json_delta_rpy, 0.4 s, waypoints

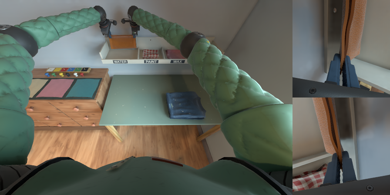R 1129 113 1254, 52 11 -85, 84 10 53, 7. L 1125 330 1253, 52 0 -85, -84 15 -52, 7. Base. Head 0 52. Camera 146 5 1619, 61 0 -79, 0 -100 0

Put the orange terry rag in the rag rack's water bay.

{"right": {"position": {"x": -94.7, "y": 1.0, "z": -79.5}, "rotation": {"roll": 0.4, "pitch": -1.0, "yaw": -0.1}}, "left": {"position": {"x": -91.9, "y": -3.2, "z": -78.5}, "rotation": {"roll": 4.6, "pitch": -1.1, "yaw": -0.3}}}
